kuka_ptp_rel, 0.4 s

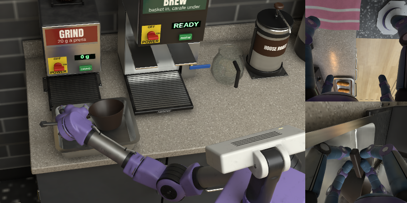R joints 44 -8 60 107 89 -105, 838 -336 67, 47 -60 -64, -27 -80 54, 30, tips 0 -27 176, 23 2 175, 5 23 174, -23 -1 174. L joints -5 133 120 -75 77 -88, 444 406 253, 0 0 -100, 0 -100 0, 195, tips 0 110 179, 110 0 179, 0 -110 179, -110 0 179. Camera -92 760 1498, 35 -65 -68, -85 -52 6

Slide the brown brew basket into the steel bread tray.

R: PTP_REL {A1 0.43, A2 0.34, A3 -0.33, A4 1.17, A5 0.69, A6 -1.29}
R: GRIP(19.8)
R: SET_thumb({thumb_x 0.0, thumb_y -4.3, thumb_z 3.8})
R: SET_index({index_x 0.2, index_y -2.3, index_z 1.1})
R: SET_middle({middle_x -0.1, middle_y 0.3, middle_z 0.8})
R: SET_ring({ring_x -0.1, ring_y 1.4, ring_z 1.3})
